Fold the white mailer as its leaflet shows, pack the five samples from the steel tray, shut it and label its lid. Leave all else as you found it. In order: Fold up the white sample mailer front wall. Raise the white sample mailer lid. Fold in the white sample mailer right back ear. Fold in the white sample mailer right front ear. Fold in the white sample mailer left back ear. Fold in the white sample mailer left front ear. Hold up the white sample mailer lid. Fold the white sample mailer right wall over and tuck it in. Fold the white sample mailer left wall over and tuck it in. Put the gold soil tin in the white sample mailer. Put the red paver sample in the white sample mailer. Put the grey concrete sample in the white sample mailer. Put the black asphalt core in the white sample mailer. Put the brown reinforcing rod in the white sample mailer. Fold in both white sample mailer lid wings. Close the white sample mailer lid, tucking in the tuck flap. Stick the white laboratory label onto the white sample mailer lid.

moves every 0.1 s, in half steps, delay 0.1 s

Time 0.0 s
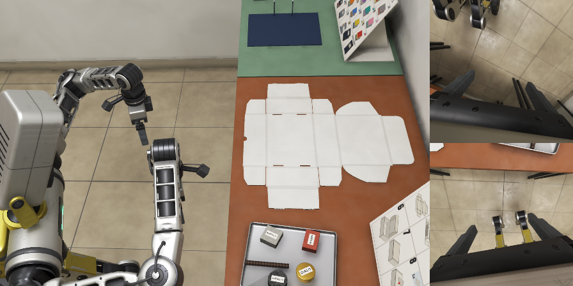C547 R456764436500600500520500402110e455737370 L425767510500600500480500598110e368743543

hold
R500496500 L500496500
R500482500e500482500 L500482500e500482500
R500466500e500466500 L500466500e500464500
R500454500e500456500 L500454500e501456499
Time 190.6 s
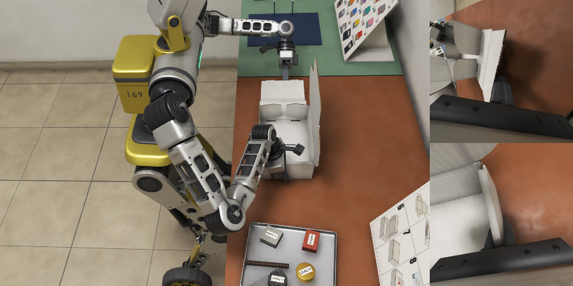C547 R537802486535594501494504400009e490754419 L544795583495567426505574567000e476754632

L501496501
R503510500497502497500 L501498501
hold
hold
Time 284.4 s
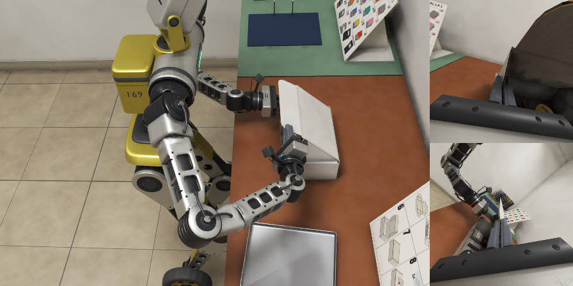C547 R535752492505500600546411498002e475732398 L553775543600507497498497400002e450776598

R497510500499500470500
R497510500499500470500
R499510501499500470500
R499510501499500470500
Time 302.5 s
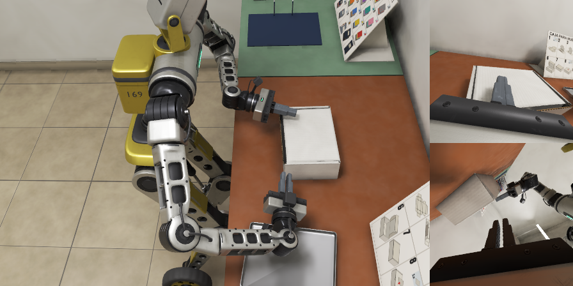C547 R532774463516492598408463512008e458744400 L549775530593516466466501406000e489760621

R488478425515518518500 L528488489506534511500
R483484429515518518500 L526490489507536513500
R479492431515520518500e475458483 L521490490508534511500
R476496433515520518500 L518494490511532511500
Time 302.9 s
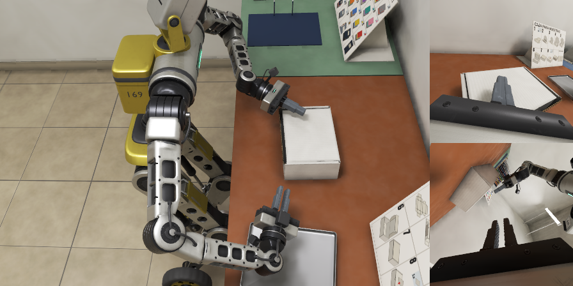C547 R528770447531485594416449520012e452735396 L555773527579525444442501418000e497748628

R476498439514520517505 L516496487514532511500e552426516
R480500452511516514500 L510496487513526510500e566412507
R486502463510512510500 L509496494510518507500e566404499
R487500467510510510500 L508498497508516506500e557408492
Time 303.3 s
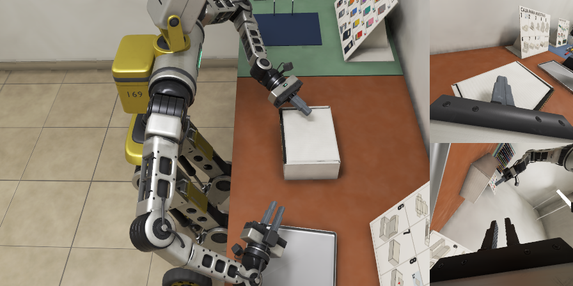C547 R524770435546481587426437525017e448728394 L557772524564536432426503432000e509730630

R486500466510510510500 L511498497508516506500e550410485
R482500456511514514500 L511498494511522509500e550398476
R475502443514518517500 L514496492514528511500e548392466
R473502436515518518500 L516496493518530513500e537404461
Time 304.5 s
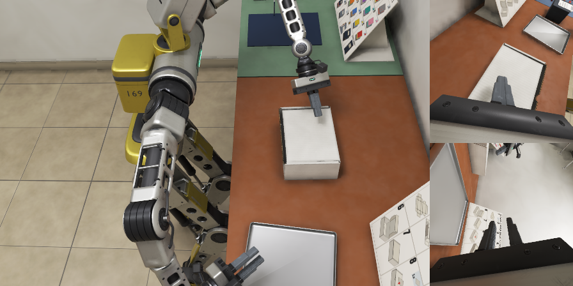C547 R508771397582483555466408522024e450713391 L563771519518576437403504477000e529677597

R476516436515520518500 L503502489535512504500e502468428
R478520435515520518500 L504500487534512506500
R476522436515520518500 L503500489534512506500
R476522436515522518500 L503500489534512506500e502492439
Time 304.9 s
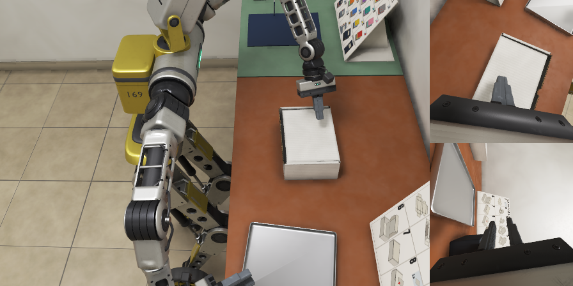C547 R502774383591490540483403515024e447715391 L564771517510590458401505487000e529671581

R476522433515522518500 L504500490535514504500e505504448
R478522435515520518500 L504500490535514504500e506512449
R483526435514518517500 L503498489534512506500e506516449
R498534435511516514500 L503498489533512504500e506522449
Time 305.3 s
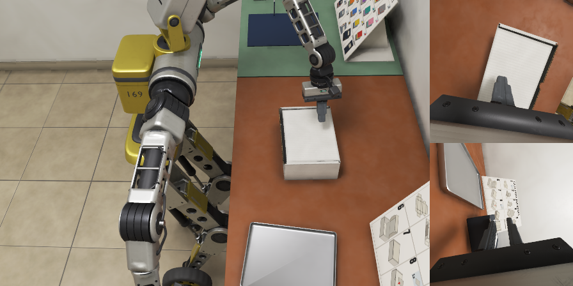C547 R497780367597501524500400504024e443718392 L565771515503599485400503499000e530673570

R512538441508512511500 L504498490531512503500e506524452
R512528463504508507500 L501498493520508503500
hold
hold
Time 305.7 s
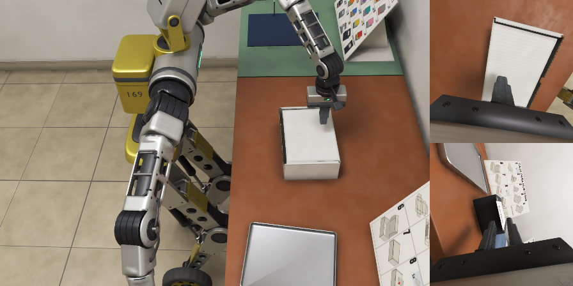C547 R498785359598505518505400499024e441727395 L566770513500600500400500505000e531677563

R500498500
R504500499
R518502502499500499500
R534504506500500497495
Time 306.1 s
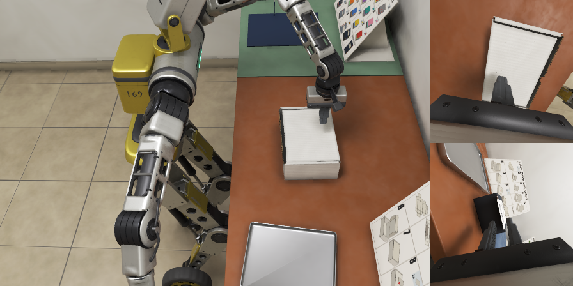C547 R499785359598505518505400500024e441727395 L565770513500600500400500505000e531677563

R540504509500500497500
R538504507500500497496
R533502504
R525502503
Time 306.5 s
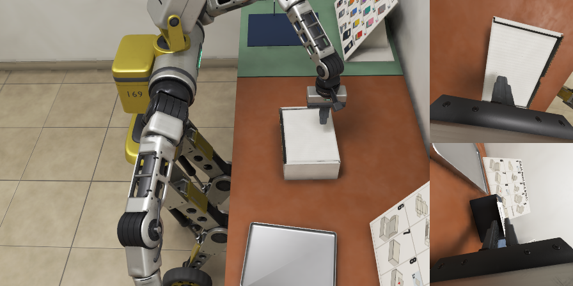C547 R507786360598503518503400500014e443729395 L565770513500600500400500505000e531677563

R514500503
hold
hold
hold
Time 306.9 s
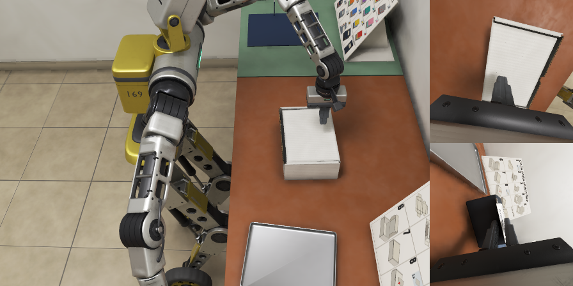C547 R510786361598503518503400500014e443729395 L565770513500600500400500505000e531677563

R500500500500498500486
hold
hold
L500502500
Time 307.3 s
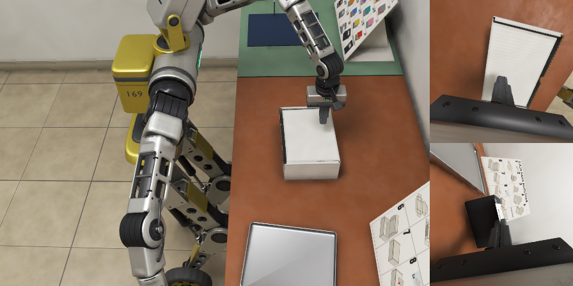C547 R510785361598502519502400500000e443729395 L565770513500600500400500505000e531677563

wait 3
R500504500
R499500501
R499496501
R496492501
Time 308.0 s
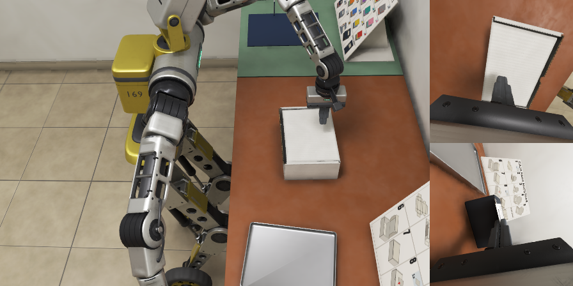C547 R510785361598503519503400500000e443728394 L565771513500600500400500505000e531677563

R496490501
R494490500
R497488500
R497488500
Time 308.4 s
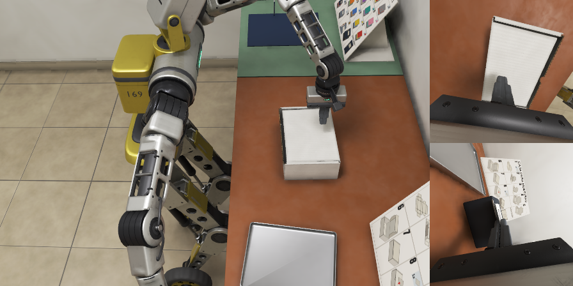C547 R509783361598503519503400500000e444724393 L565770513500600500400500505000e531677563

R499492501
R500496500
hold
hold
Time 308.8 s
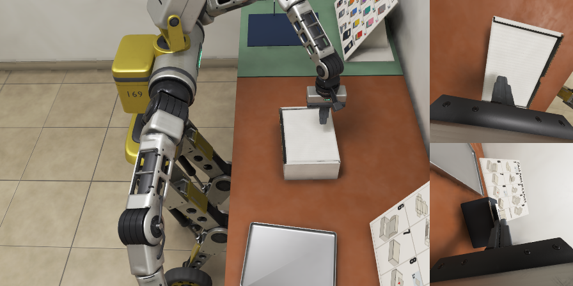C547 R509782361598503519503400500000e444723393 L565770513500600500400500505000e531677563

R499468501499502499500
R499436507
R506430523500500500500
R510440535e578416496 Le499500501
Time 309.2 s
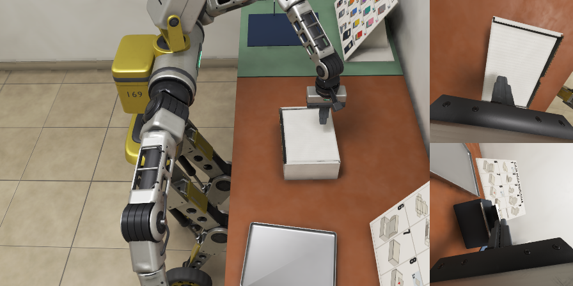C547 R509773362598503518503400500000e454708390 L565770513500600500400500505000e531677563

R512444547e562424506
R514448554e544432510
R515470564
R519490571
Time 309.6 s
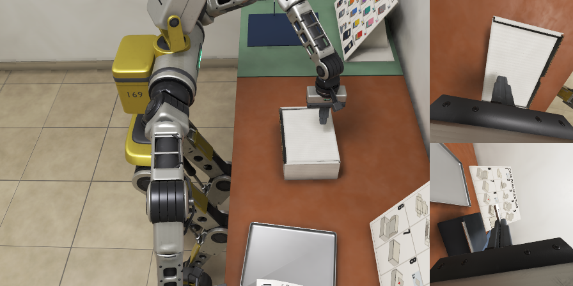C547 R512762373598503517503400500000e465694392 L565770513500600500400500505000e530677563

R522500574
R524500572
R522500574
R519500574e514488506
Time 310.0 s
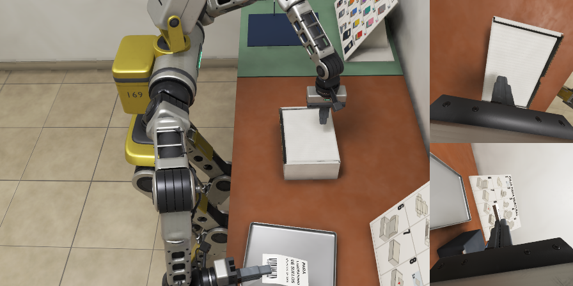C547 R517761388598502518502400500000e467689393 L565770513500600500400500505000e530677563

R521498572e513490504
R521498567e508492503
R511500542
R503502514
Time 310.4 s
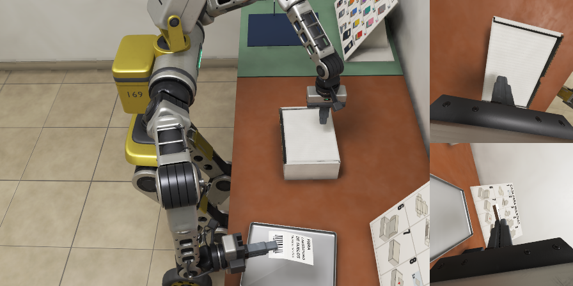C547 R521761403598502518502400500000e469688394 L565770513500600500400500505000e531677563

hold
hold
R514502528
R528506560500498503500
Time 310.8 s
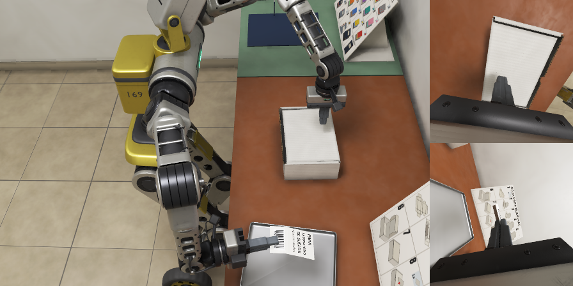C547 R521761404598502518502400500000e469688394 L565770513500600500400500505000e531677563

R532508572
R531510571501496501500
R531508571e490526493
R531508571500496503500
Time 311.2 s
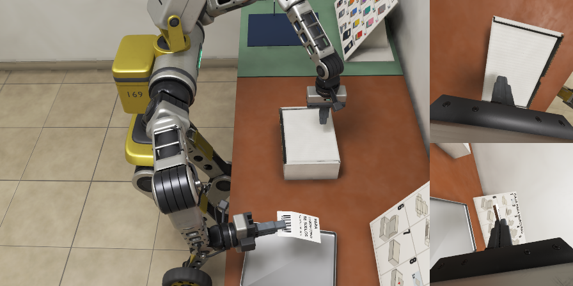C547 R528763420598503520503400500000e466692393 L565770513500600500400500505000e531677563

R529510572
R531510571
R528510571500498503500
R524510572500496503500
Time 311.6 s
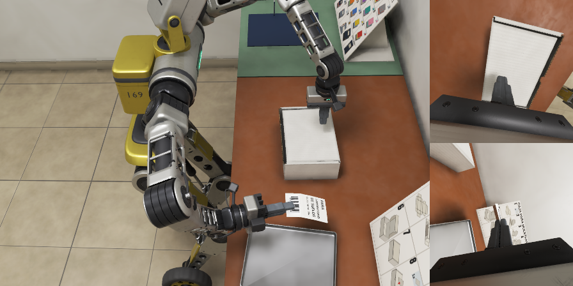C547 R535765435598504521504400500000e457705390 L565770513500600500400500505000e530677563

R518512572e411616512
R515512572500498503500e418624528
R514512574
R514512576500496503500
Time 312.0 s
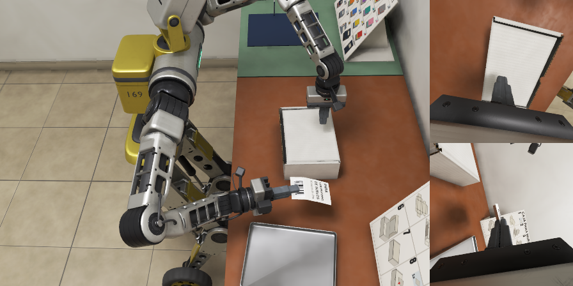C547 R540767451597506522506400500000e441731396 L565770513500600500400500505000e531677563

R512514578
R512512578
R514512576500498503500
R515514578500496503500e541556533
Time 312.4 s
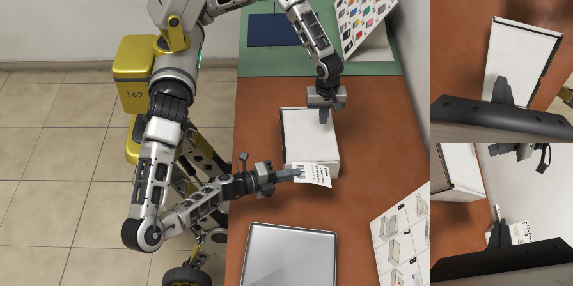C547 R543770467597507523507400500000e441750406 L565770513500600500400500505000e531677563

R515514575e579530512
R512512569501498501500e607510501
R508510568e619502503
R508506571e619502518
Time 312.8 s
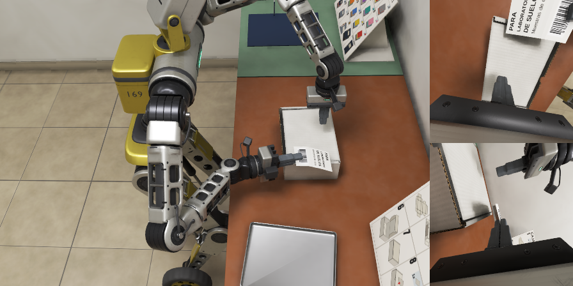C547 R546772483597507525508400499000e462754408 L565771513500600500400500505000e531677563

R508506574e616502532
R508506576499498501500e607504546
R508506576e597508556
R508506576e586510564
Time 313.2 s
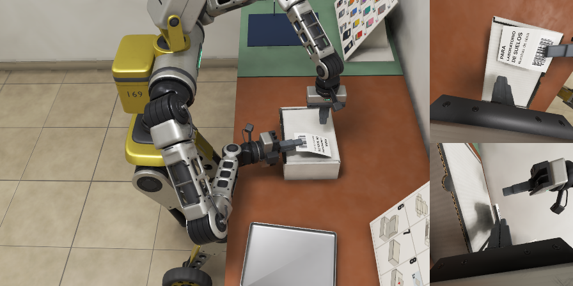C547 R548773499596508525508400500000e485756417 L565770513500600500400500505000e531677563

R505504554e556506548
R503502523e521500521
R500500503
hold
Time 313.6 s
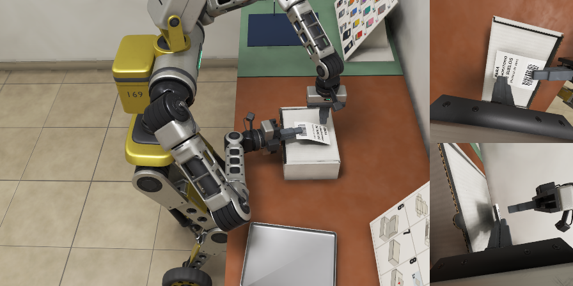C547 R549774508596508525508400500000e492756424 L565770513500600500400500505000e531677563

hold
R499504501499502501500
R497508503500504503500
R497510503500504503500e507504510
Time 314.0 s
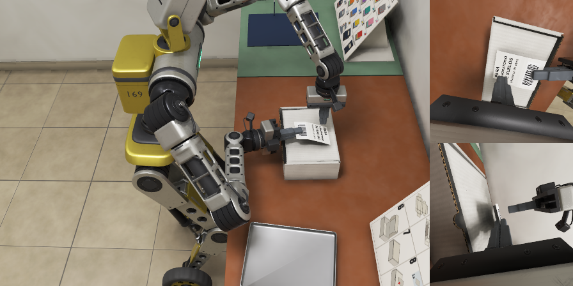C547 R548775509597509525509400500000e492757424 L565770513500600500400500505000e531677563

R497510503500502508500e516494507
R496512501501502518500e523484503
R494514500500500525500e528476500
R494514500500500528500e528474497
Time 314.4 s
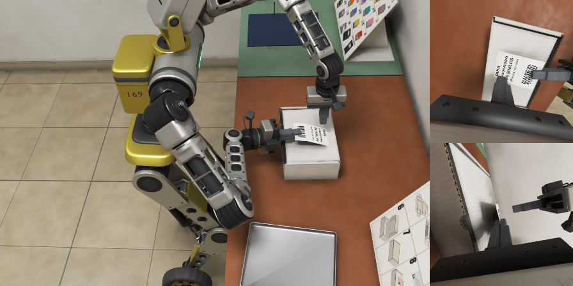C547 R548777509596518523519402499000e497754425 L565770513500600500400500505000e531677563

R497514500500500528500e524476499
R497514500501500527500e524476499
R500512500501500527500e523476497
R500510500500500525500e520476497
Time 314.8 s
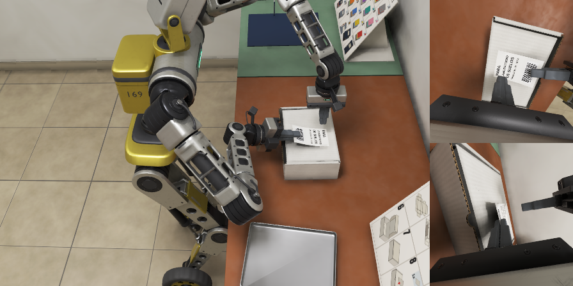C547 R547780509590537523538408499000e502749425 L565771513500600500400500505000e531677563

R501508499500500520500e514480500
R501508501500500511500e504492499
R500508500e499500499
R500504500501500501500
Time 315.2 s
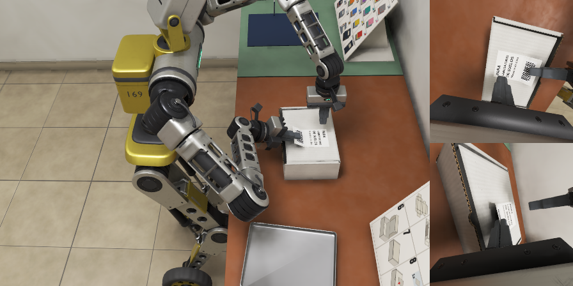C547 R547782509585548523550413499000e503747425 L565770513500600500400500505000e531676563

hold
hold
L499520490501498501500e507520496
L496540484501496501500e514540492
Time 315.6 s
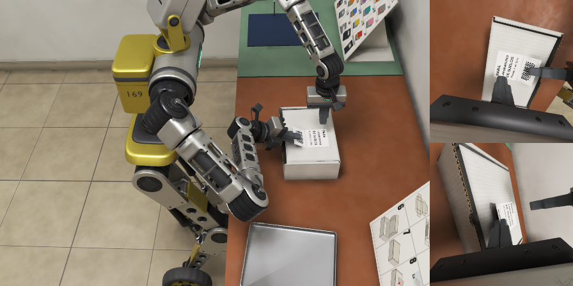C547 R547782509584548523550413498000e503747425 L565771513500600500400500505000e531678563

L494548483e514546494
L496540487500496500500e511540497
L496532490e508530497
L499526493e506518494
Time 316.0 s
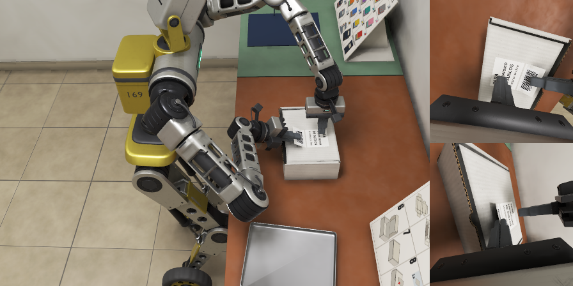C547 R547782509584548524550413499000e504747424 L564780510499600501400499502000e534687562

Le501508496
L500506500
hold
hold
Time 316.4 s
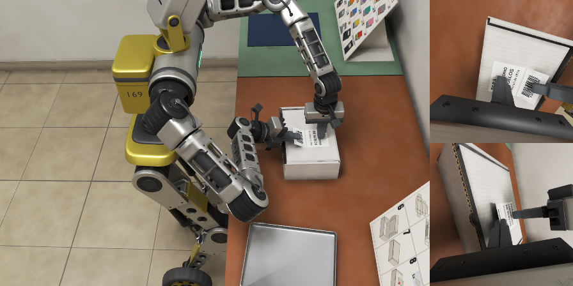C547 R547782509584548524550413499000e503747424 L564783509500600501400500502000e534688561

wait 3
L500504500
L500506500
L500508500500502500500
L501508499e504512507
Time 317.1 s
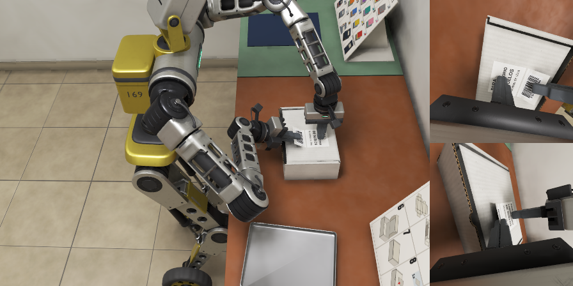C547 R547782509584548524550413499000e503747424 L564784509500600501400500503000e534689561

L501508499e506516509
L501506499e504512507
L500508500499500499500
L500510500
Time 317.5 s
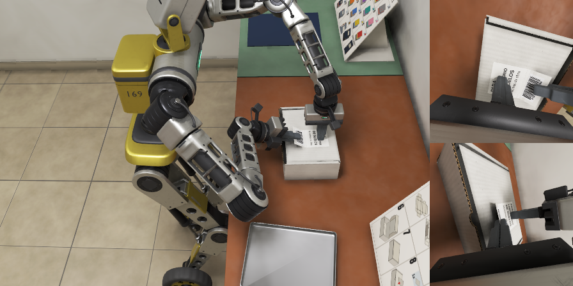C547 R547782509585548524550413499000e503746425 L564784509500600501400500503000e535691563

L500500500
L500500500501500501500
hold
hold
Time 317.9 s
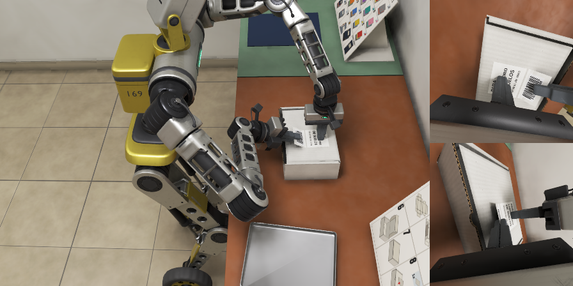C547 R547782509584548523550413499000e503746425 L564784509500600501400500503000e535691562

hold
hold
L500502500
L500504500
